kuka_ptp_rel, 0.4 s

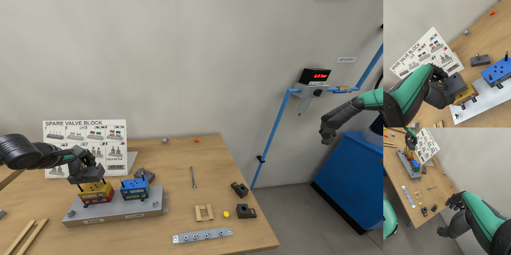R joints 96 113 -50 132 122 -84 -2, 270 -330 445, -1 0 -100, 87 50 -1, 62, tips 15 8 124, 21 85 125, 4 85 125, -13 85 122, -28 88 109. L joints 73 81 -75 117 60 -58 43, 484 325 207, 0 0 -100, -100 0 0, 40, tips 15 -20 124, 21 -75 126, 4 -75 125, -13 -75 122, -28 -74 109. Torso joints 321. Base. Camera 116 -10 601, 85 -10 -52, -11 -99 1

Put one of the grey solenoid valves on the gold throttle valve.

R: GRIP(62.1)
L: PTP_REL {A1 -0.45, A2 -0.11, A3 -0.27, A4 -0.08, A5 -0.50, A6 0.16, A7 -0.23}
L: GRIP(25.3)
